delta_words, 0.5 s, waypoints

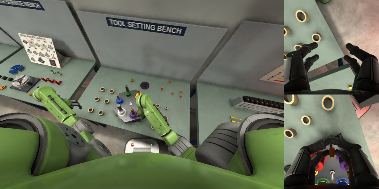R 11 746 238, 1 100 0, -70 1 -71, 0, tips 18 -7 143, 18 3 141, -18 14 145, -18 -13 145. L -534 703 261, 0 100 0, -71 0 -71, 71, tips 18 43 146, 18 -43 147, -18 -43 147, -18 43 147. Base. Head 0 60. Camera 863, 0 87 50, 100 0 0

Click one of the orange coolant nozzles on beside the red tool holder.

R down 4 tipaway 0t500514492i500481489m500469483r500531482 L right 0 open 1i500500500m500500500r500500500 B500500500
